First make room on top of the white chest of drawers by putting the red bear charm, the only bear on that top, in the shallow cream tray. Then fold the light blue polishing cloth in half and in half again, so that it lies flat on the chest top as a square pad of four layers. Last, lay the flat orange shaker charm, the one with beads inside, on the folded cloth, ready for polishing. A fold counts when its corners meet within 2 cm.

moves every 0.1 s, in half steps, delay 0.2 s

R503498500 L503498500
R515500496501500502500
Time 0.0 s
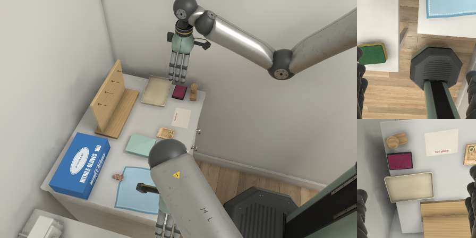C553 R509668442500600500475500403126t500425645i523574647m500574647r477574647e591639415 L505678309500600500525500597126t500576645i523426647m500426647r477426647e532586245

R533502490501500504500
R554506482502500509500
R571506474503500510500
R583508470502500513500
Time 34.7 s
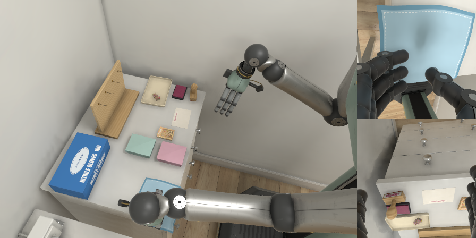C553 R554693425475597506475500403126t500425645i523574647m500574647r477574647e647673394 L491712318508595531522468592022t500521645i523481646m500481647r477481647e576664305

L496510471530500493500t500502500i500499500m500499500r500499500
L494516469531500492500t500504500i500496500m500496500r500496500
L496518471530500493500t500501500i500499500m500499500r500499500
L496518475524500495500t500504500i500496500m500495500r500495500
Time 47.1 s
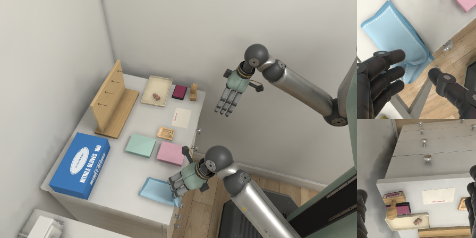C553 R554693425475597506475500403126t500425645i523574647m500574647r477574647e647673394 L511710338460591503583535543030t500525645i523477647m500477647r477477647e589669265

L504502489494532515500t500502500i500497500m500498500r500497500
L503502490493532518500i500498500m500498500r500498500
L507506492492530519500t500502500i500497500m500497500r500497500
L507510492490528520500m500498500r500499500
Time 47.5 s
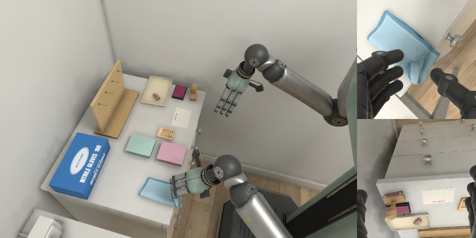C553 R554693425475597506475500403126t500425645i523574647m500574647r477574647e647673394 L512710336450586509586548519035t500527645i523475647m500475647r477475647e587665254

L511518494490524523500t500503500i500497500m500497500r500498500e423442460
L511522494488522524500t500501500i500499500m500499500e429454486
L512522496488520521500t500503500i500498500m500498500r500497500e446470501
L510518497490516517500t500502500e463482510
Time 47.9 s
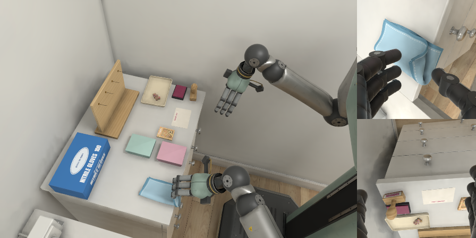C553 R554693425475597507475500403126t500425645i523574647m500574647r477574647e647673394 L512712334441580514580560499038t500529645i523472647m500473647r477473647e573653241

L507510500496508511500e482492509
L503502500498502504500
hold
hold
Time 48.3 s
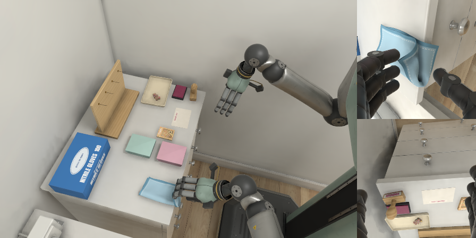C553 R554693425475597507475500403126t500425645i523574647m500574647r477574647e647673394 L514716334431571517569571484043t500531645i523470647m500471647r477470647e564649242

hold
hold
L504498502
hold
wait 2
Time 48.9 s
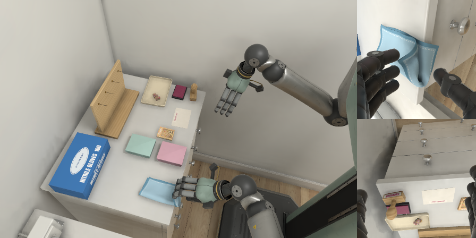C553 R554693425475597507475500403126t500425645i523574647m500574647r477574647e647673394 L514717334431571516569570483043t500531645i523470647m500470647r477470647e564649243

L500500500500502500500t500503500i500497500m500497500r500497500
L497500500t500502500i500498500m500498500r500499500
L493498498t500505500i500495500m500495500r500496500
L493496498500502500500t500502500i500499500m500498500r500499500
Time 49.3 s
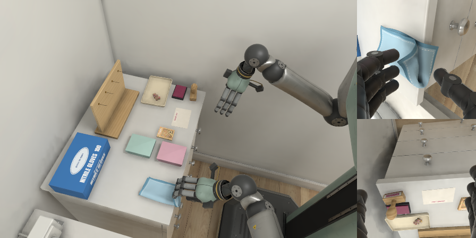C553 R554693425475597506475500403126t500425645i523574647m500574647r477574647e647673394 L514717334432571517569570483045t500532645i523469647m500469647r477469647e564649243

L496498498t500504500i500496500m500496500r500496500
L496500501503502500500t500501500i500499500m500499500r500498500
L491510502t500505500i500495500m500495500r500495500
L487518502500500500500t500502500i500499500m500499500r500499500
